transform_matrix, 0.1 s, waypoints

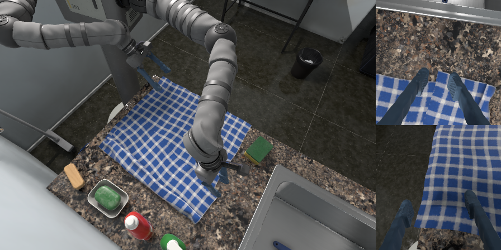R 193 365 58, -4 67 -74, 100 7 0, 90. L 542 725 70, 9 36 -93, 97 -24 0, 34. Camera 744 660 774, -46 -14 -87, -36 93 4
right matrix: -0.054 0.998 -0.044 0.193 0.740 0.070 0.669 0.365 0.670 0.004 -0.742 0.058; gripper: 0.090
left matrix: 0.220 0.971 0.091 0.542 0.901 -0.238 0.362 0.725 0.373 0.002 -0.928 0.070; gripper: 0.034

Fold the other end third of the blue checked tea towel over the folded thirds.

right matrix: -0.054 0.998 -0.044 0.192 0.740 0.070 0.669 0.365 0.670 0.004 -0.742 0.057
left matrix: 0.220 0.971 0.092 0.547 0.901 -0.239 0.362 0.729 0.374 0.003 -0.928 0.063; gripper: 0.000
